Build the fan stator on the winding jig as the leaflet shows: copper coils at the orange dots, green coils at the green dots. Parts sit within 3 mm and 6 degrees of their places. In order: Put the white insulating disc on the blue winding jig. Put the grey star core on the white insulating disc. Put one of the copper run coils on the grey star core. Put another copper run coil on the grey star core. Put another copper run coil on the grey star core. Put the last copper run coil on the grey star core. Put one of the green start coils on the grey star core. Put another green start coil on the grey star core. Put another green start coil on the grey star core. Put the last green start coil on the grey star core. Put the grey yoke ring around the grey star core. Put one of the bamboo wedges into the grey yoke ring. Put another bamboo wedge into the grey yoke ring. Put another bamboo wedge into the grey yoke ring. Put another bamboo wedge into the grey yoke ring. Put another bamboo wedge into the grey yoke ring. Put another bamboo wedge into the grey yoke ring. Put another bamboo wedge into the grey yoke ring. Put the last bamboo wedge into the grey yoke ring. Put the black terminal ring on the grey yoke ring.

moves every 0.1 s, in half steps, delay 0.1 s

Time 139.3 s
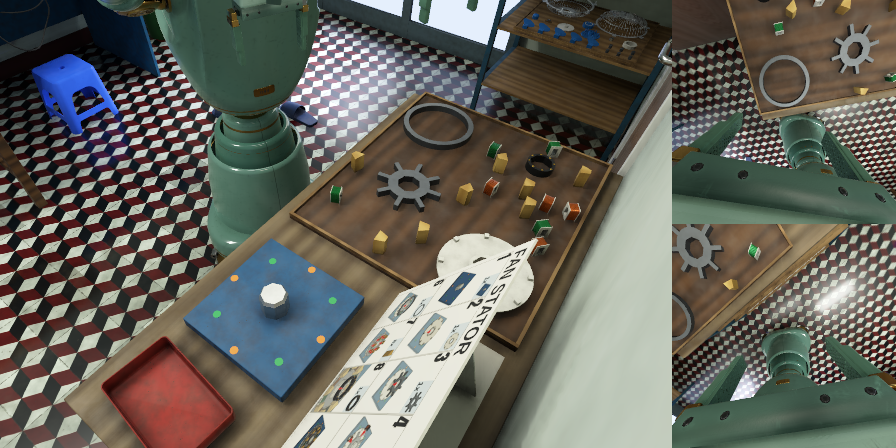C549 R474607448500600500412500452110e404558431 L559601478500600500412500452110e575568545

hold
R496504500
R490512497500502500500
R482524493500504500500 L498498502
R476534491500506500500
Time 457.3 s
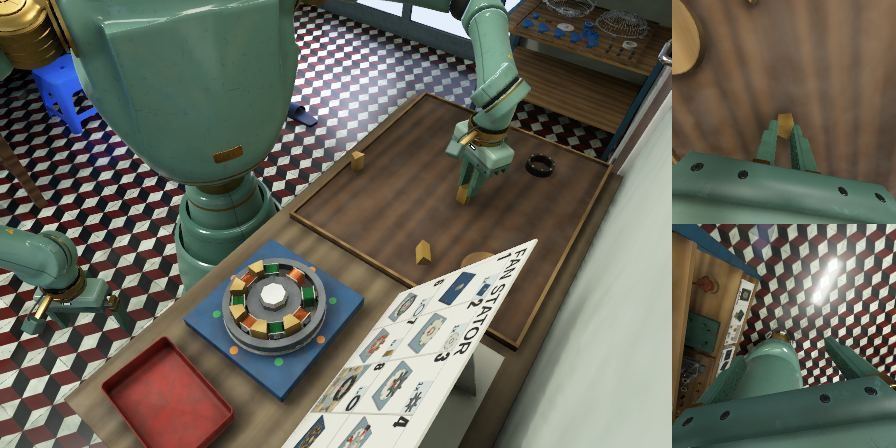C549 R385704360500600499400500501108e337594356 L569656411499600500456499590018e569592482

L502464502
L500454500
L498442498
L490438491502502500500
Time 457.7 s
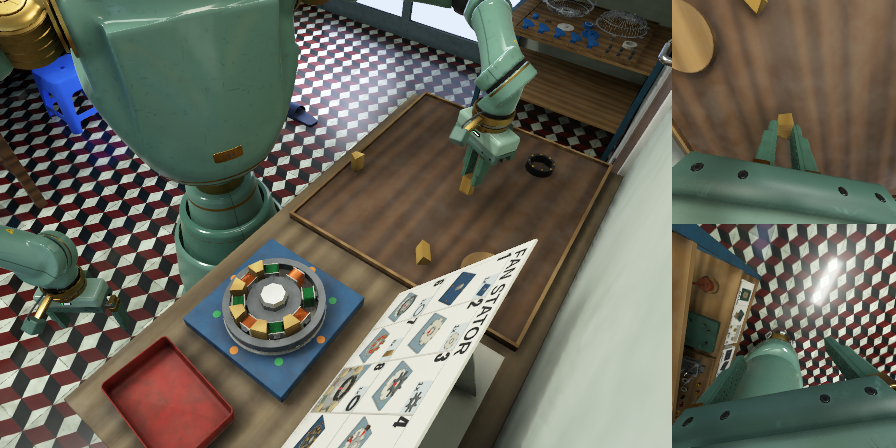C549 R385704360500600499400500501108e337594356 L569646411499600500456500590018e570589483

L465450476502508500500
L438470460500516500500
L419488451500518500500
L409500449500520500500
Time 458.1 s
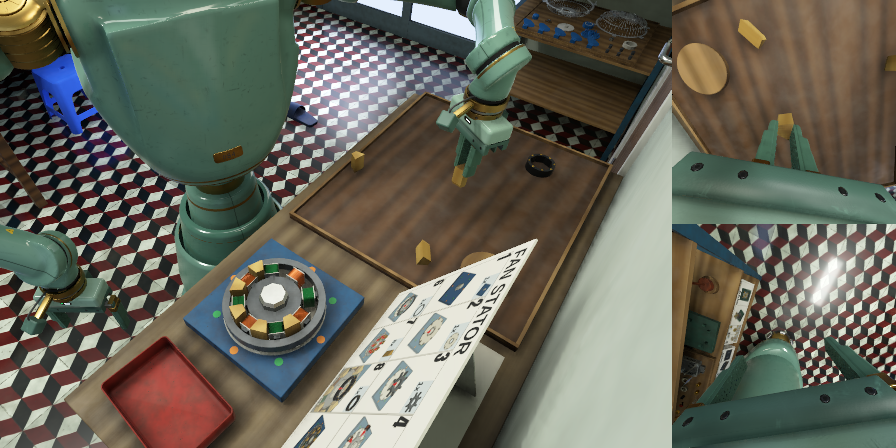C549 R385704360499600499400499501108e337594356 L558639403499600501464499593018e571589474

L405502449500520500500
L406500453500520500500
L406498453500520500500
L409500451498520500500
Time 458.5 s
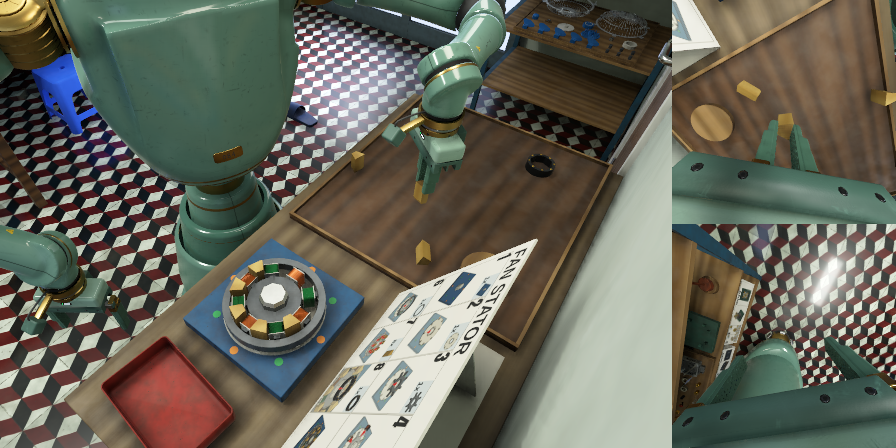C549 R385704360499600499400499501108e337594356 L541639394500600501477499597018e570592461

L407502449498522502500e471520414
L407502449500522502500e465520412
L407502447500520500500
L409500447498520500500
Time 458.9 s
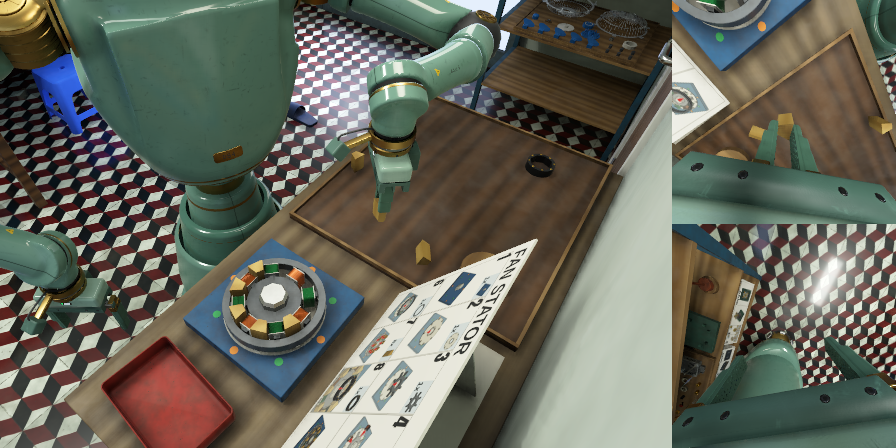C549 R385704360499600499400499501108e337595356 L519640381500600501494499600018e562596437

L411496449498520500500
L412494453498520500500
L418494453498520500500e442506433
L426496456500518502500
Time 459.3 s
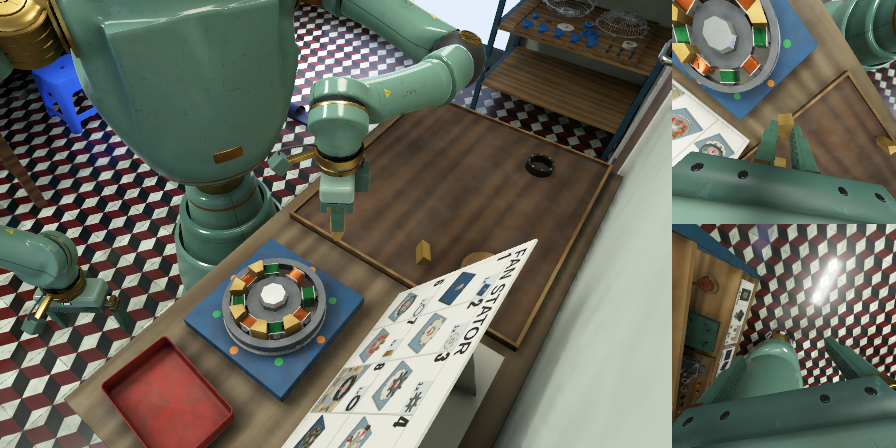C549 R385704360499600499400499501108e337594356 L503639372501600501507499600018e553595424

L432496460500516502500
L438498466498514500500
L448498471498512500500
L459498476498510500500
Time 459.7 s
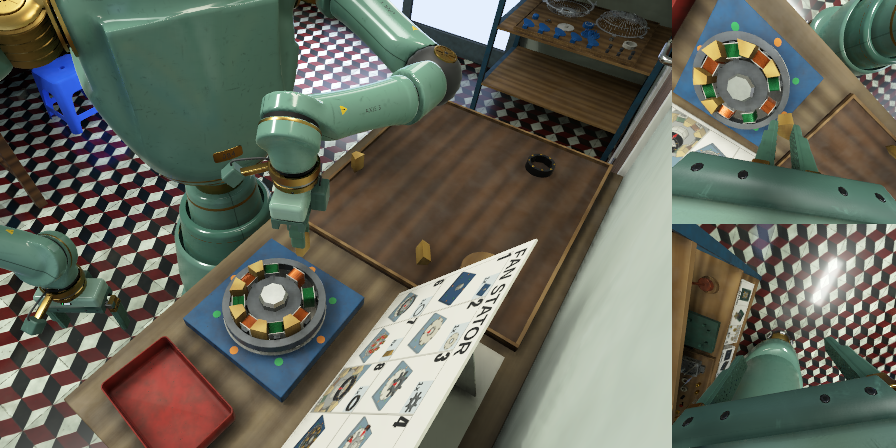C549 R385704360500600499400500501108e337594356 L487639363501600501520499598018e539596410

L473506482498508502500
L482514491
L492516498500502500500
L500514500
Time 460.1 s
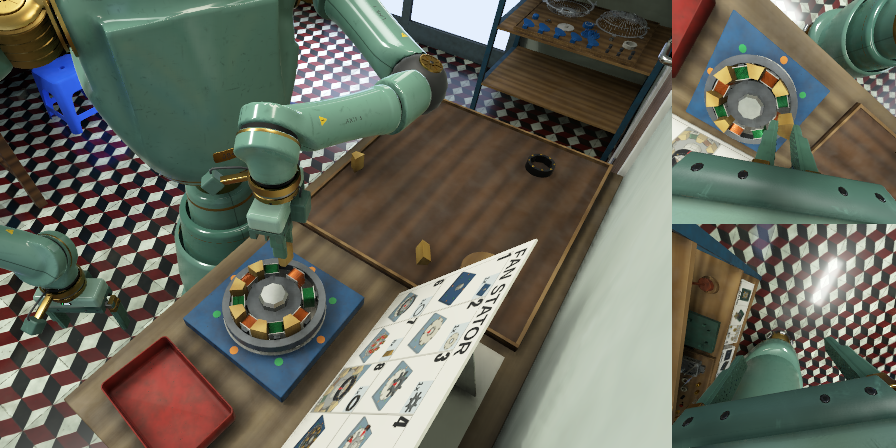C549 R385704360500600499400500501108e337594356 L483640360500600500523500597018e535597408

hold
L500502502
hold
hold
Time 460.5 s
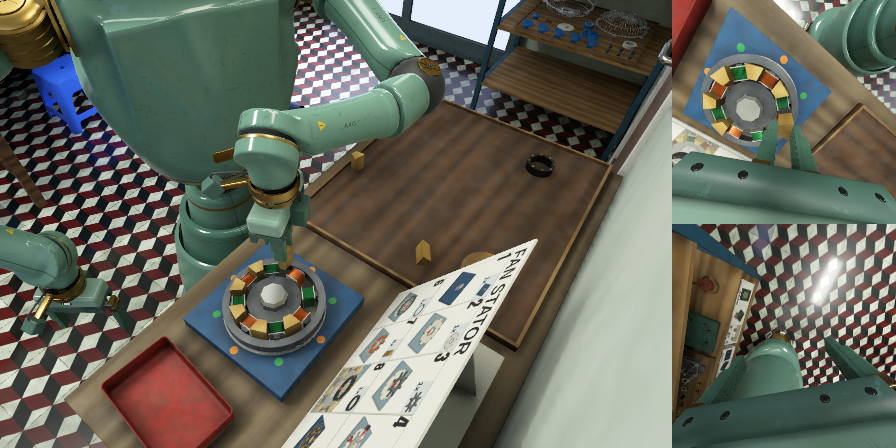C549 R385704360500600499400500501108e337594356 L483642360500600500524499597018e535598408

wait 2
L500502500
L500504502
L500504502
L500504502e498512502
L498506500
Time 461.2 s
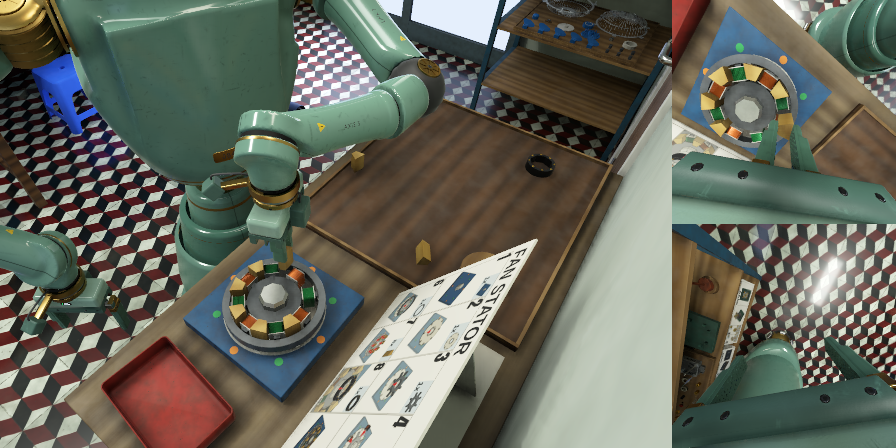C549 R385704360500600499400500501108e337594356 L483643360500600501524499597018e535600409

L498506500
L500504500
L500504502
L502506502
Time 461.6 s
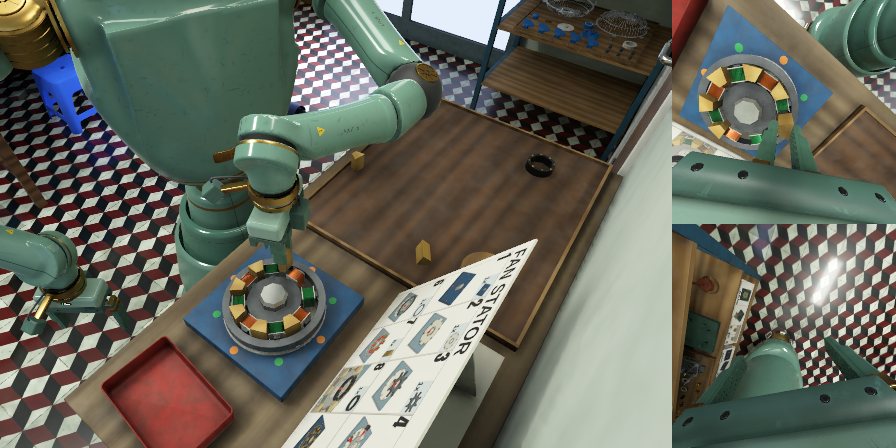C549 R385704360500600499400500501108e337594356 L483644360500600501524499597018e534601409

L500506502
L500506500
L500504500
L500504500
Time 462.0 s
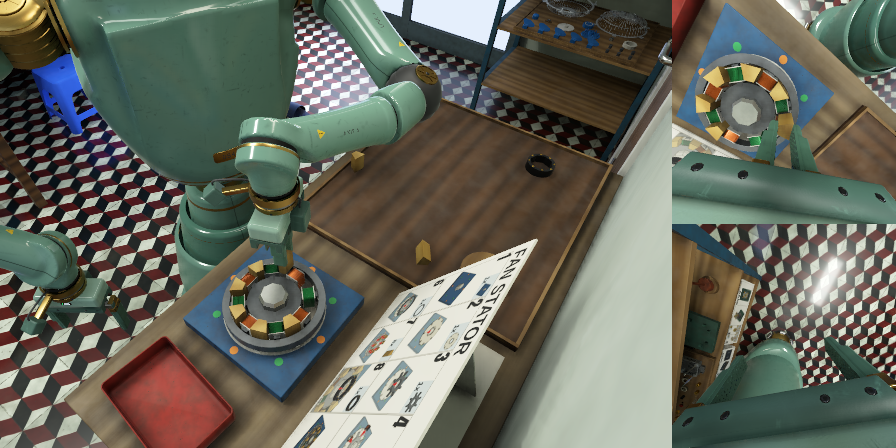C549 R385704360500600499400500501108e337594356 L483646360500600501523499597018e534602409

L500504502
L500506502
L500506502
L502508502
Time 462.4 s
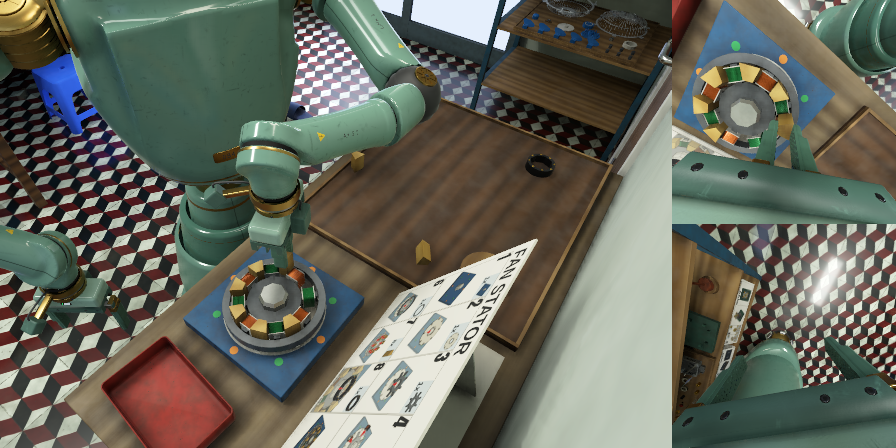C549 R385704360500600499400500501108e337594356 L483647360500600501524499597018e534603410

L502508502
L500510502
L500510502
L498510502
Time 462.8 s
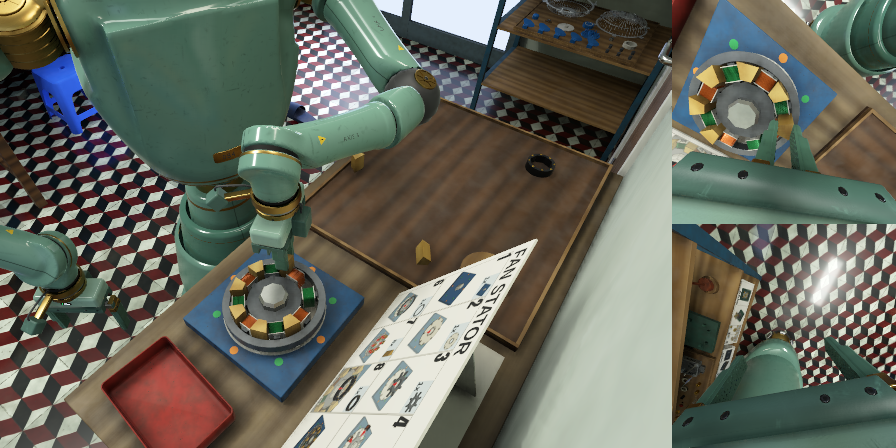C549 R385704360500600499400500501108e337594356 L483649360500600500523500597018e534604410

L500508502
L500508502
L502506502
L500506502
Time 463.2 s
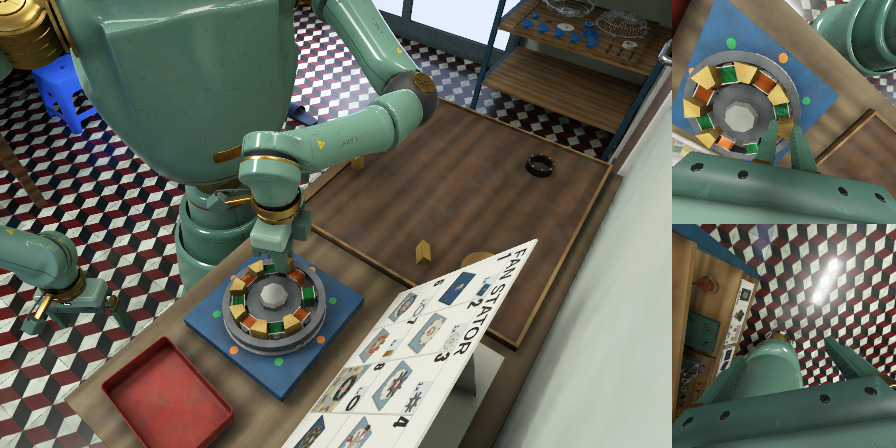C549 R385704360500600499400500501108e337594356 L483651360500600500523500597018e533606411

L500504500
L500504500
hold
L500504502
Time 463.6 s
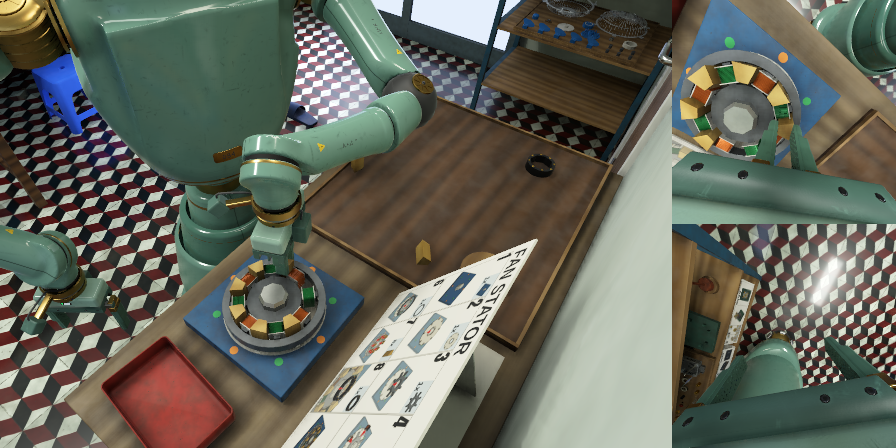C549 R385704360500600499400500501108e337594356 L483651360500600501524499597018e533606411

L500500500
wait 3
L500500502
hold
L500500502500500500514
L500500502500500500509
hold
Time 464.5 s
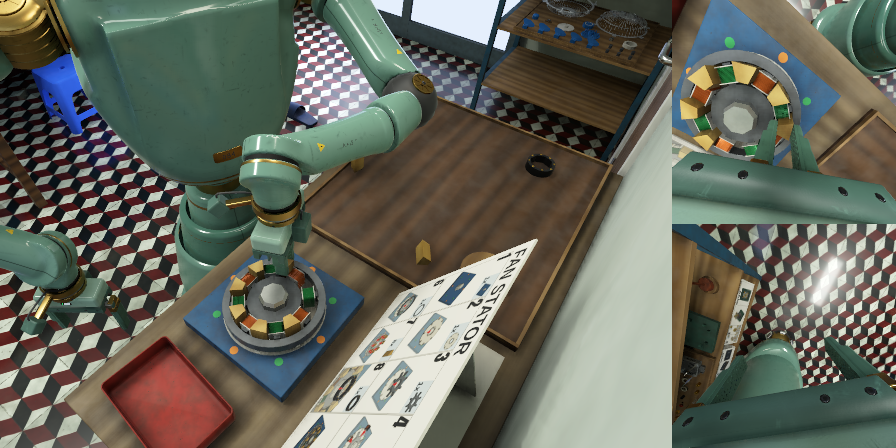C549 R385704360500600499400500501108e337594356 L483652360500600501524499597030e533606411

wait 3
L500496500
L500494500
L500492500
L498488500
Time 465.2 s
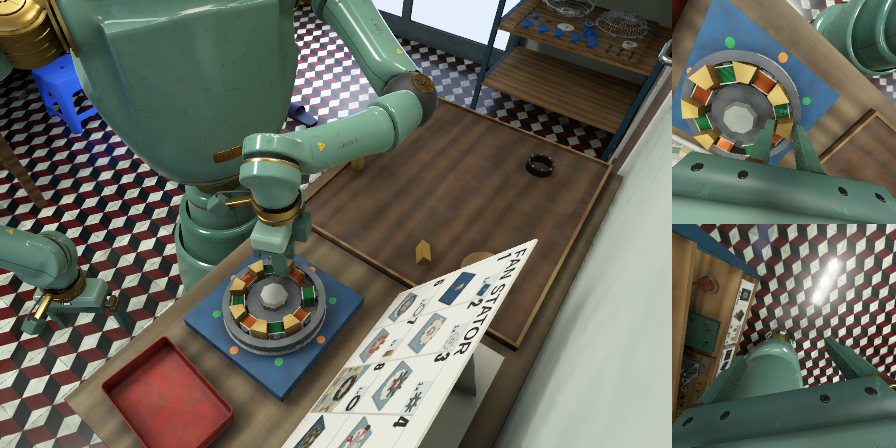C549 R385704360500600499400500501108e337594356 L483651360500600501523499597027e533606411

L498484500
L500480500
L500480502
L500480500
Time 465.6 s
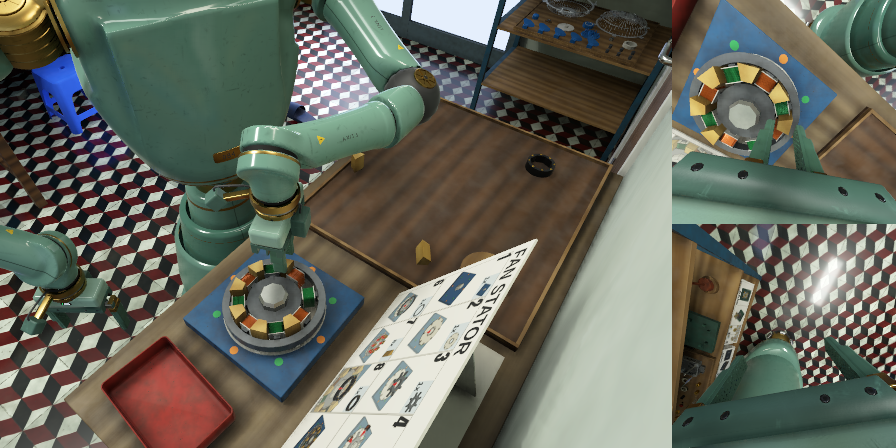C549 R385704360500600499400500501108e337594356 L483648360500600500524499597027e534603410

L500484500
hold
hold
hold
L504500504500496500500
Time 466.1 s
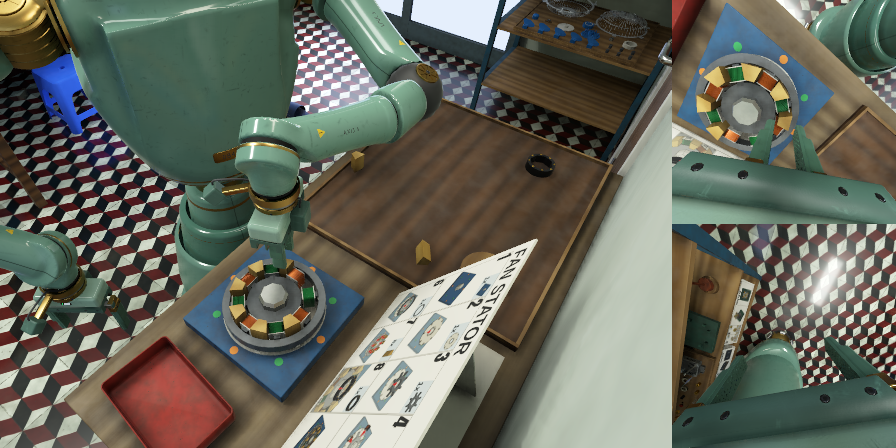C549 R385704360500600499400500501108e337594356 L483645360500600500524499597027e534601409

L510498507502492502500
L516498507502488502500
L522500509502484502500
L528500510504478502500
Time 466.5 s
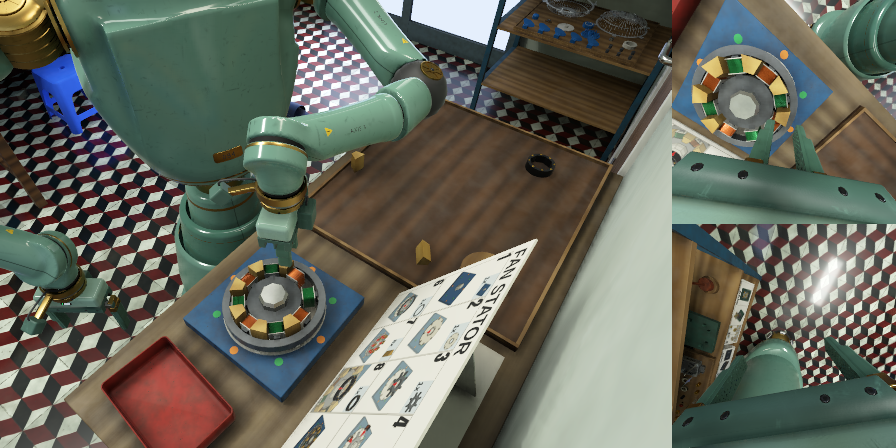C549 R385704360500600499400500501108e337594356 L486645361499600502515499599027e537601411

L535498510506472504500
L541496514506466504500
L543496518506464504500
L543498516506464504500
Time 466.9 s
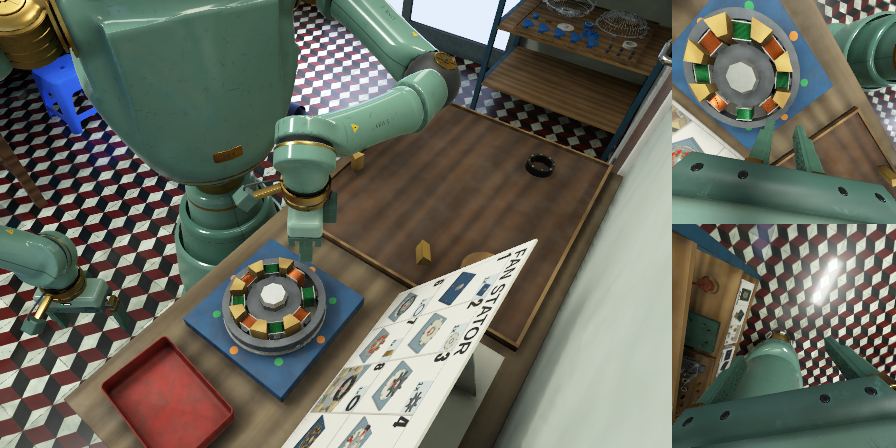C549 R385704360500600499400500501108e337594356 L494645364495600505492495600027e544599416

L541500516508464504500
L543500514508464504500e528500528
L543500514508464504500
L545500517506464504500
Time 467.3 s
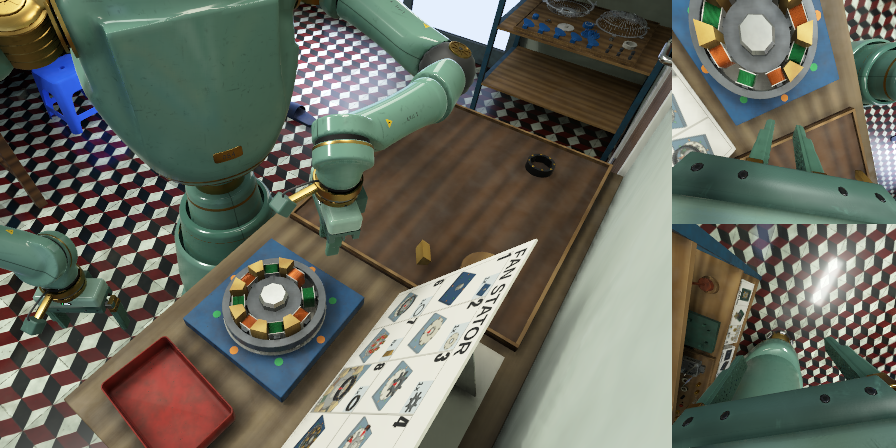C549 R385704360500600499400500501108e337595356 L503645368490599508466489594027e550598421

L545500517506464504500
L543502516506464504500
L543502514508464504500
L543500512508466504500
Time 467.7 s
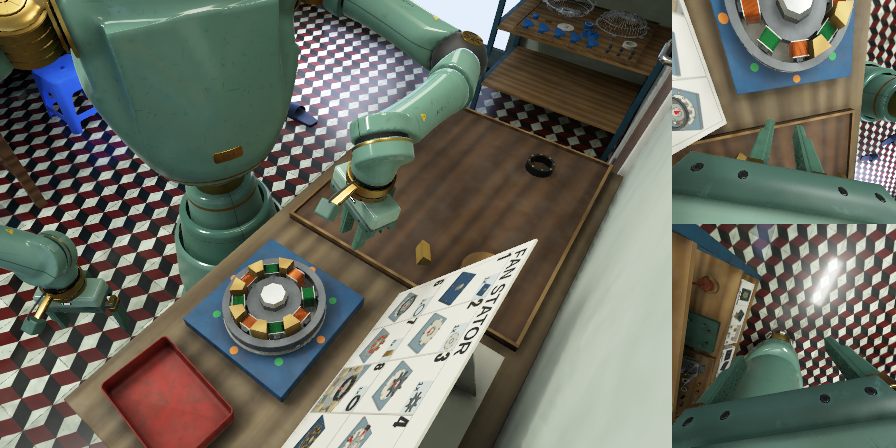C549 R385704360500600499400500501108e337594356 L511645371485599509446485583027e555597427

L543498512506466504500
L543496514506464504500
L543496516506464504500
L543496514506464504500
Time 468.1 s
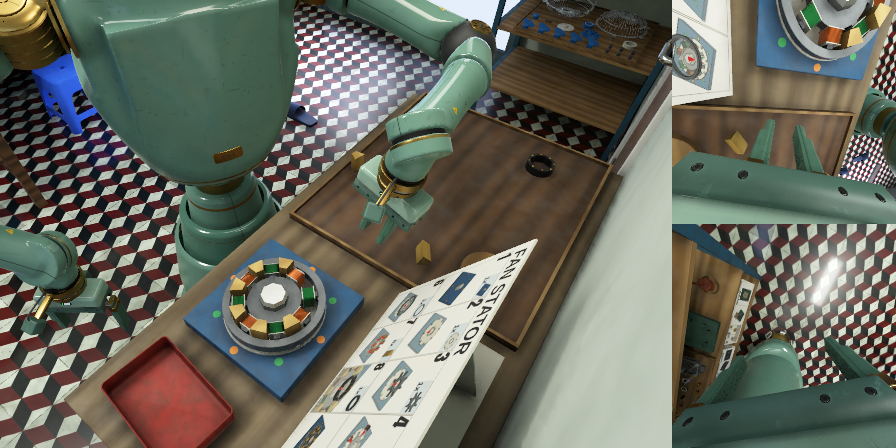C549 R385704360500600499400500501108e337594356 L522645374479597509425478562027e561595435

L541496512506464506500
L543498512506464504500
L545502515508464504500
L543502514508464504500
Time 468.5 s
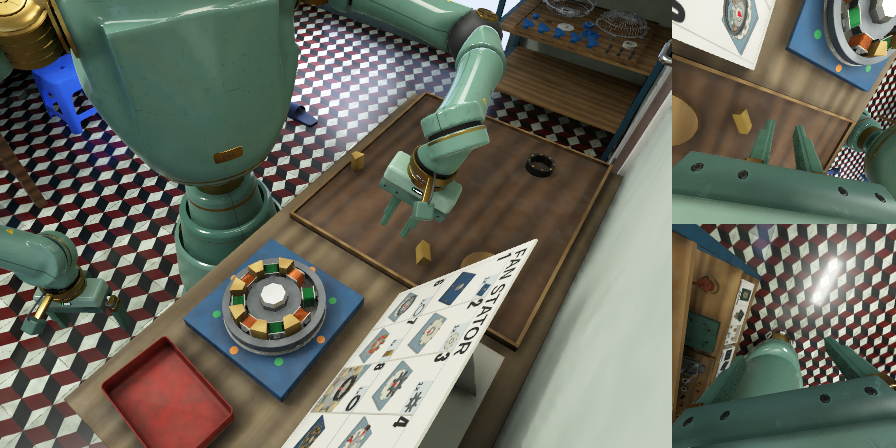C549 R385704360500600499400500501108e337594356 L531645377473596507412473539027e564593442

L541500512506466504500
L539500512504470504500
L537502512504472504500
L534510506504476502500
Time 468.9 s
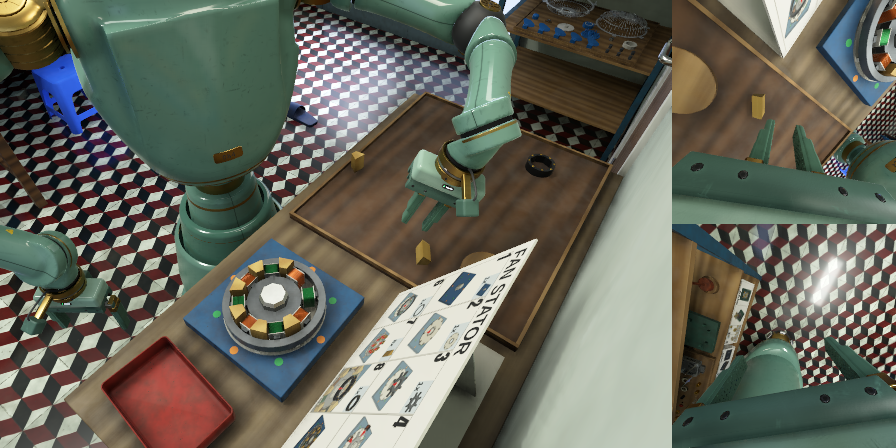C549 R385704360500600499400500501108e337594356 L539645379469595503407469517027e567592448

L530520500504482502500
L522528495502488502500
L516532493
L512532493
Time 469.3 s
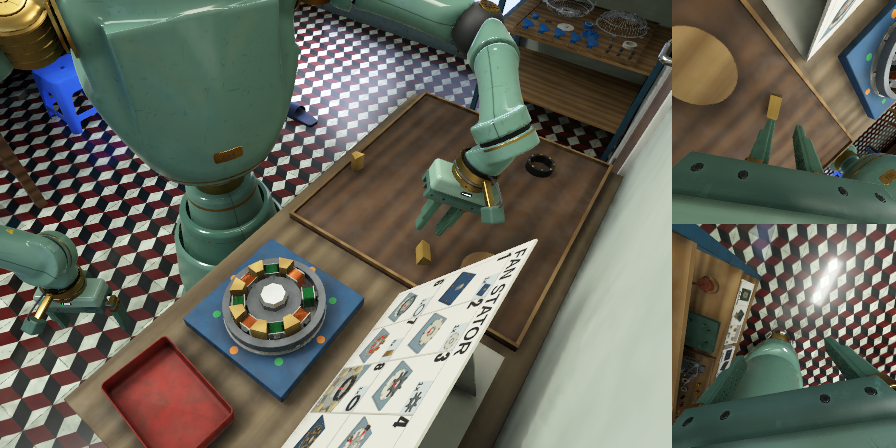C549 R385704360500600499400500501108e337594356 L544650378467594502406467507027e566595449

L508530494500500498500
L506522496
L506516498
L504508500500500500500
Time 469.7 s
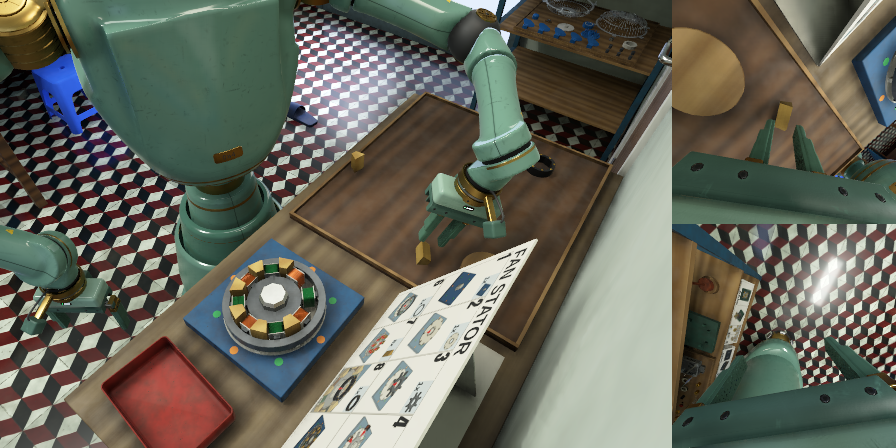C549 R385704360500600499400500501108e337594356 L546655377468595502406468507027e565597448

hold
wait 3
L500500500
L498504500
L496506500
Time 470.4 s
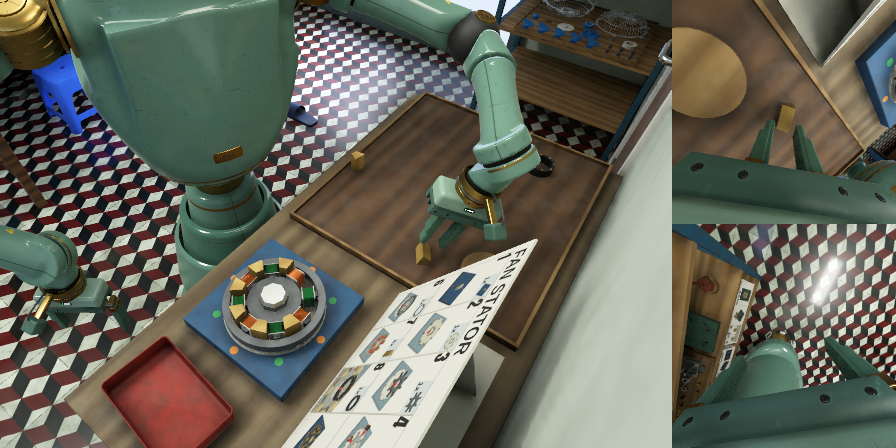C549 R385704360500600499400500501108e337594356 L546656377468595502406467507027e565598448

L494508500
L494508500
L494510500
L496510500
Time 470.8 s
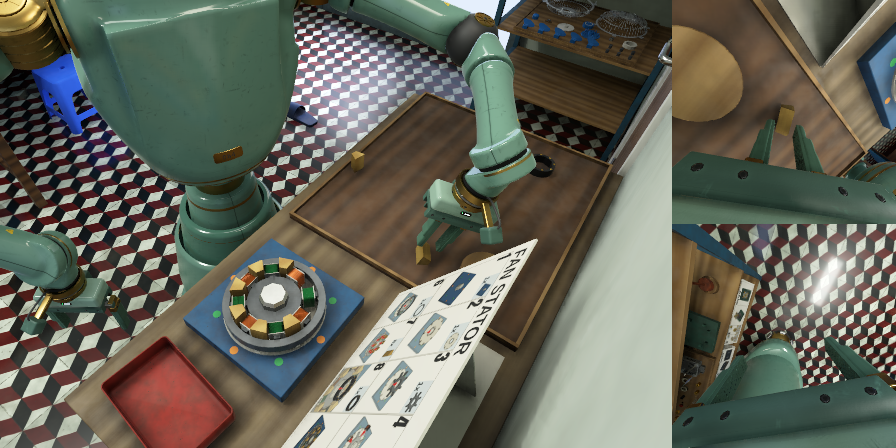C549 R385704360500600499400500501108e337594356 L545658377468595502406468507027e565599447

L496510502
L496508502
L496506502
L496506502
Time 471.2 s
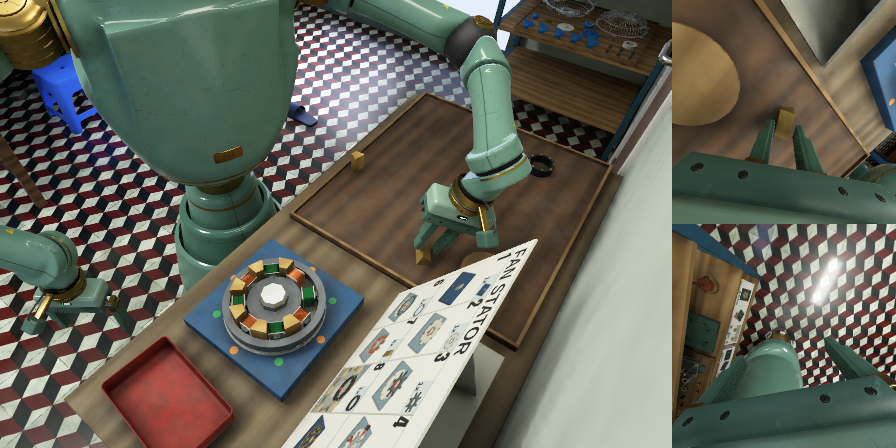C549 R385704360500600499400500501108e337594356 L544660377468595502406467507027e564599447

L496506504
L498504504
L500504502
hold
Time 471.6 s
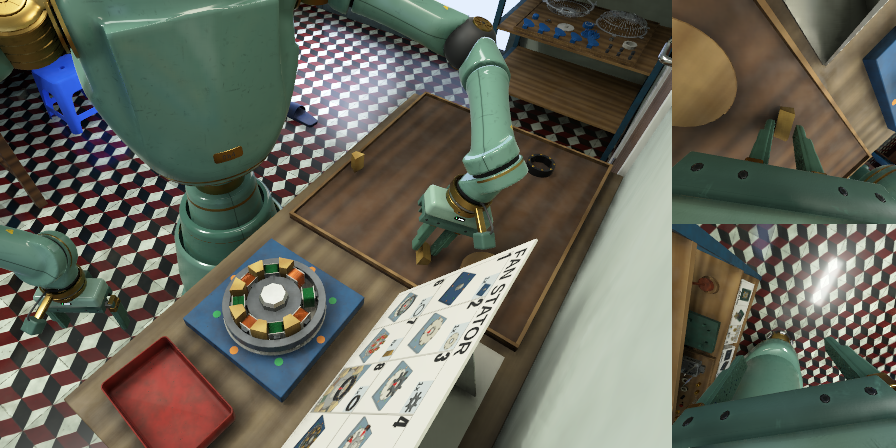C549 R385704360500600499400500501108e337594356 L544661378468595502406468507027e564600448

hold
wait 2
L498502500
L498504500500500500495
hold
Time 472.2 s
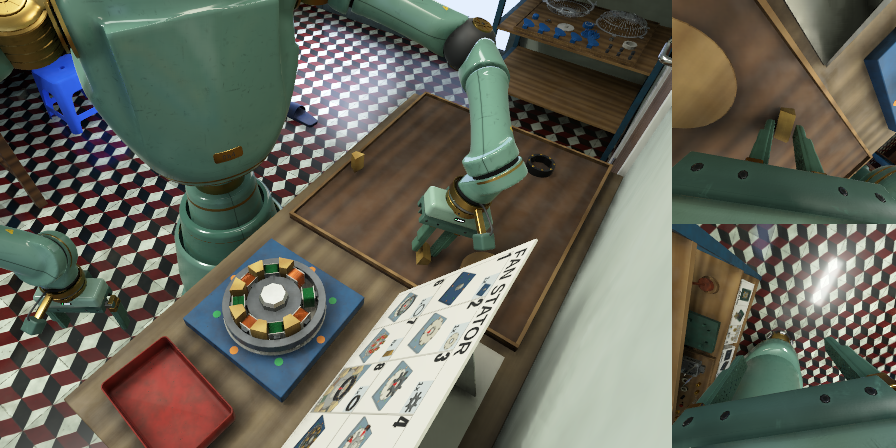C549 R385704360500600499400500501108e337594356 L544662377468595502406467507027e564600448

hold
hold
L498500500500500500495
hold
L500500502500500500491
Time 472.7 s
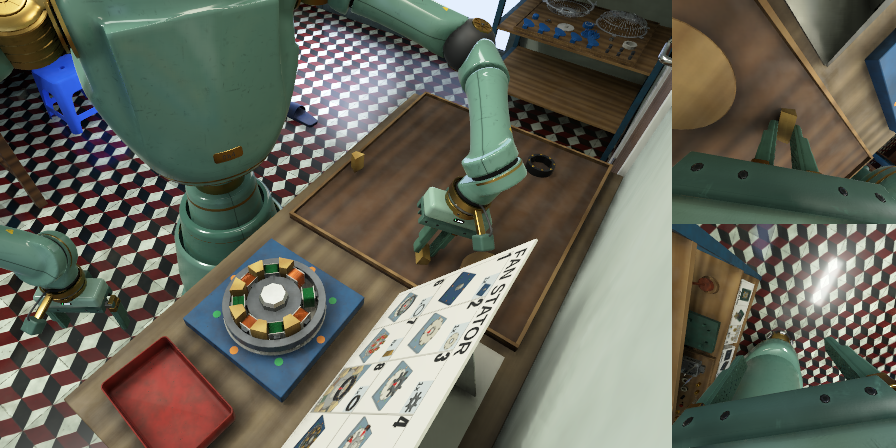C549 R385704360500600499400500501108e337594356 L543663377468595502406467507019e564601447

hold
hold
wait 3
R502492498 L500490502
R504480494 L498480502
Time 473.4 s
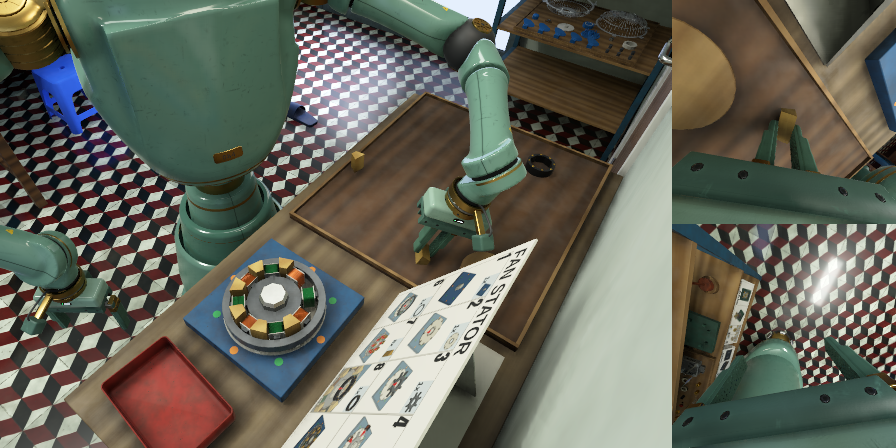C549 R385704360500600499400500501108e337594356 L544662378467595502406467507018e564600448

R509464490502502500500 L498466502
R511452489504502500500 L496456502
R517434485 L490446499496502500500
R521420481504502498500 L482444497492502500500
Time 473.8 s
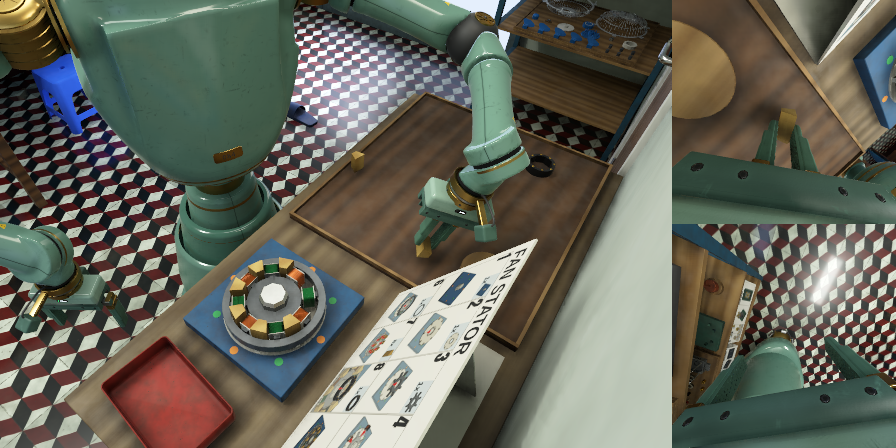C549 R387697358500600500400500502108e335591357 L543656378468595502406468507018e565598448

R523410477506502498500 L472456496484502499500
R525406475506502498500 L466472496480504497500
R526402471506502500500 L464484496478504497500
R526402471506502500500 L464490496478504497500
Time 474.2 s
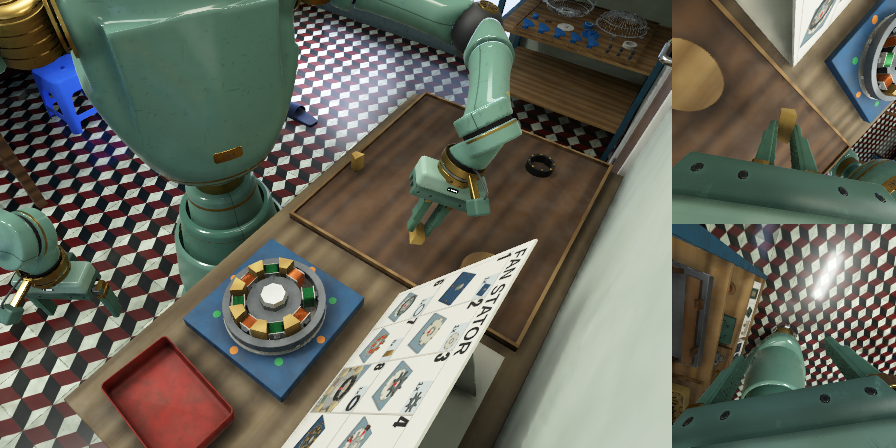C549 R392679354501600504400501503108e330584360 L538647377469595493405470512018e567595452

R533406478508504498500 L464492496478504499500
R545410486510504499495 L464492496478504499500
R561414487514506499500e534474462 L464494496476504497500
R573420488516506497490 L464494496476504497500e497518520
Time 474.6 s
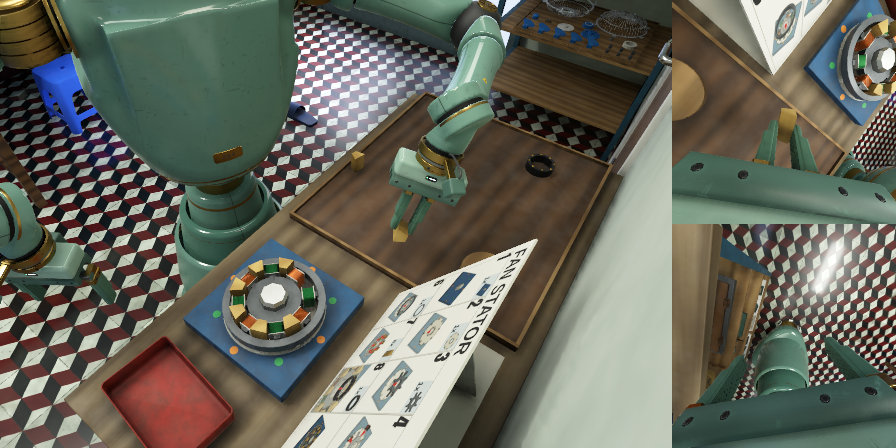C549 R399659349502600509400501506106e331580359 L530645376471593479405475519018e568597456

R583428491516508497500 L468492494478504497500
R588438497518508497491 L468494494478506497500
R596448501520508495500 L466492494476506497500
R600458506520508495492 L464492498476504499500
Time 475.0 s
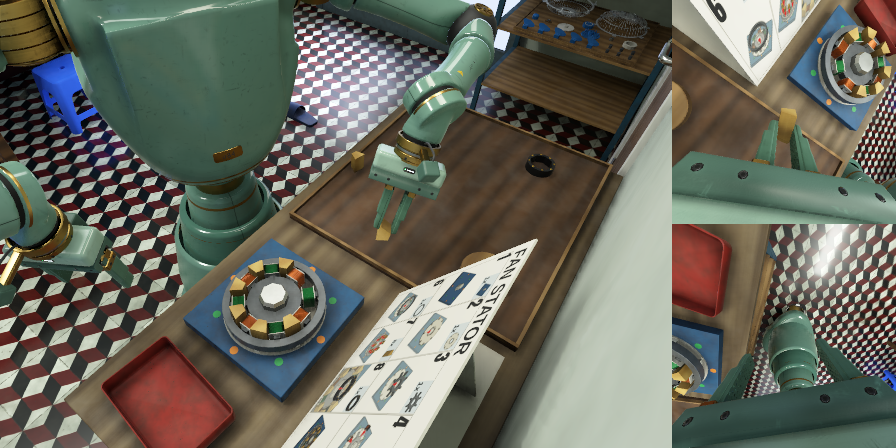C549 R415643347504598521401502511087e343575348 L523644375473590465405482526018e567600460

R604470508520510495500 L462492496478504499500
R608478510522510493490 L462492494478504497500
R610480510522510493500 L462494492478504497500
R611478512520510495491 L462494494478504497500
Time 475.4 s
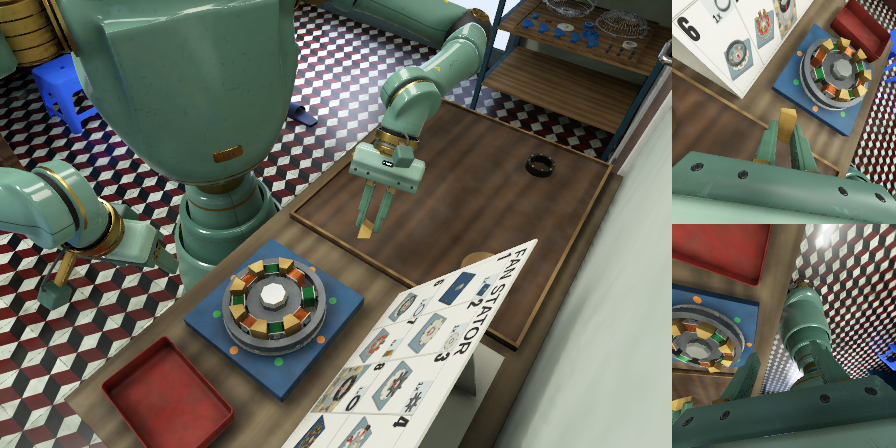C549 R437636349509593535402503518069e361574339 L516643373473583451406488532018e566603462

R611478512520510495500 L464492498478504497500
R608478510522510493491 L468492498480504499500
R605480512522512493500 L474494497482504499500
R604484512520512493492 L478496497486502497500
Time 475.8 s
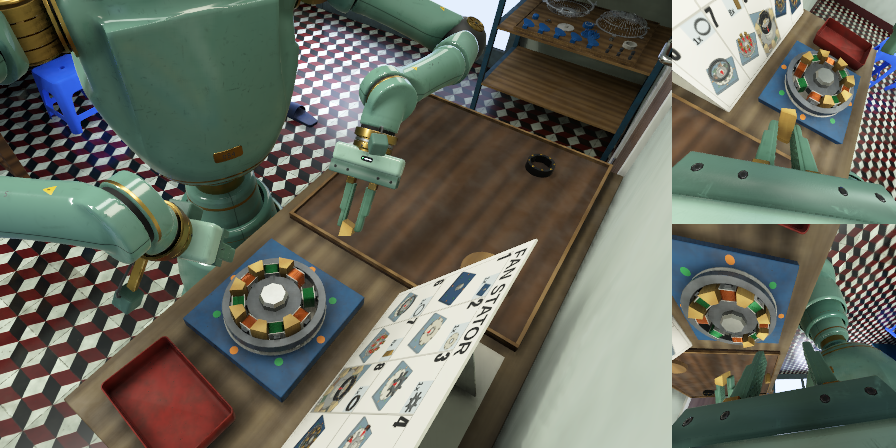C549 R463631352515585551403502526051e385578335 L507642372473574439407496536018e564608464

R602484510518510495500 L484496499490500497500
R598484507518510495494 L488494501494502500500
R590490509516510495500
R578498510514508495497
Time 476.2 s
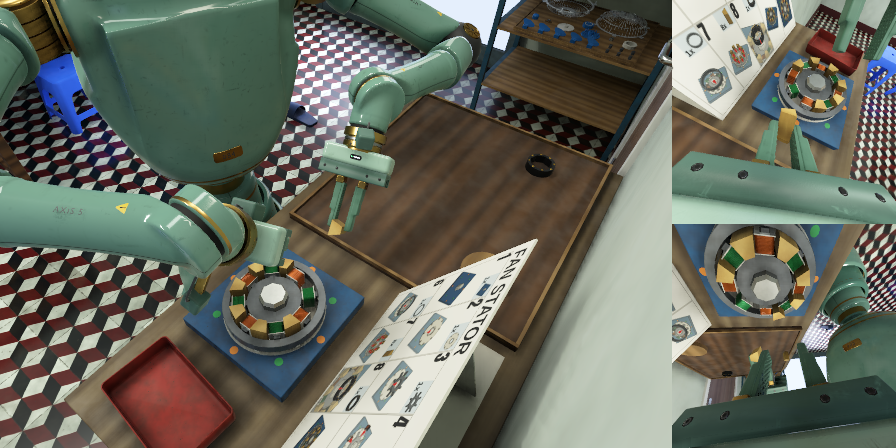C549 R484627354522576561406500533037e404581336 L504641372473571434407499537018e564610464

R561508515510506497500
R549516523506504496500
R535520526
R523520525
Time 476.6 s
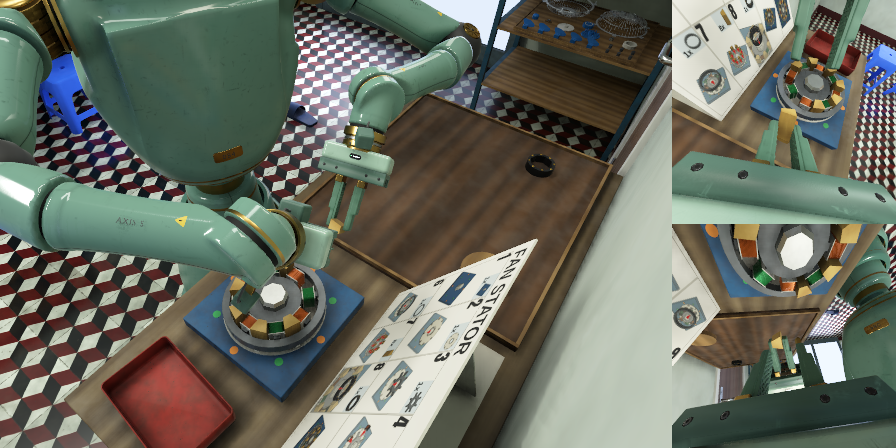C549 R496628358525571566407500536034e412584339 L504641372473571435407499537018e564610464

R515518523
R513518521
R511516517
R507512512
